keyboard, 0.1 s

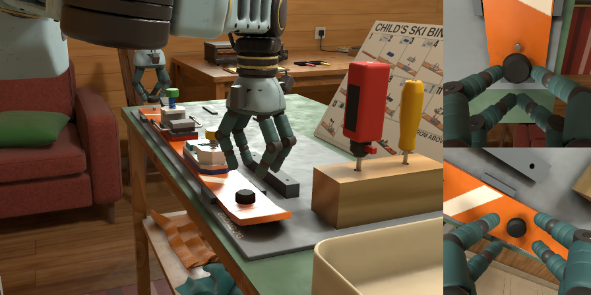R 49 243 693, -1 100 -2, 77 0 -64, 36, tips 19 -26 131, 19 26 131, -19 25 131, -19 -25 131. L -198 266 1329, 0 100 0, -94 0 -34, 27, tips 18 21 131, 19 -21 131, -19 -7 130, -19 6 131. Base. Camera 1140, 0 30 95, 100 0 0

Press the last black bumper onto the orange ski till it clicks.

L> x15
